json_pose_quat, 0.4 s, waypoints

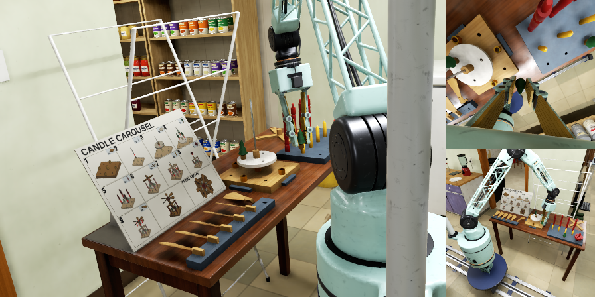R 309 -620 115, -14 15 -98, -80 -60 2, 29. Base. Camera -14 800 579, 37 -87 -31, -93 -36 -11
{"arm": {"position": [0.309, -0.620, 0.115], "rotation": [0.036, -0.889, 0.446, 0.095], "gripper": 0.029}, "base": [0.000, 0.000, 0.000]}

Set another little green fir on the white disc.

{"arm": {"position": [0.401, -0.597, 0.146], "rotation": [0.054, -0.818, 0.566, 0.088], "gripper": 0.001}}
